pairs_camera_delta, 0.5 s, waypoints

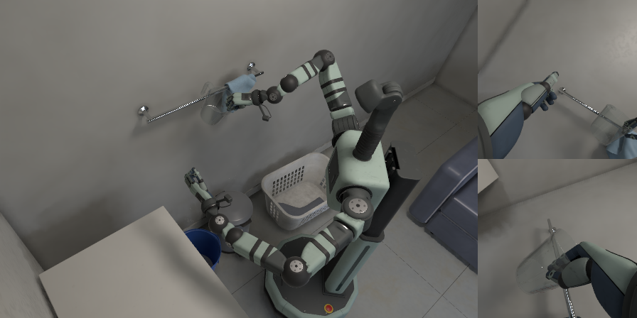R -38 -213 1542, -57 29 77, -82 -21 -53, 0, tips 13 32 104, 17 43 106, 3 42 105, -11 44 102. L -127 49 1322, 15 -75 64, 94 32 15, 0, tips 54 -80 67, 19 -67 88, 4 -70 93, -11 -66 88. Camera 2191, 8 -66 -75

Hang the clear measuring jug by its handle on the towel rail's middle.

R: position x=-17 y=+22 z=+50 rotation rx=+3.0 ry=-2.0 rz=+2.1 thumb thumb_x=+2 thumb_y=+28 thumb_z=-14 index index_x=-2 index_y=-21 index_z=-11 middle middle_x=+1 middle_y=-7 middle_z=-4 ring ring_x=+1 ring_y=-5 ring_z=-3 | L: position x=+0 y=+0 z=+0 thumb thumb_x=+0 thumb_y=+1 thumb_z=+0 index index_x=+0 index_y=-1 index_z=+0 middle middle_x=+0 middle_y=+0 middle_z=+0 ring ring_x=+0 ring_y=+0 ring_z=+0
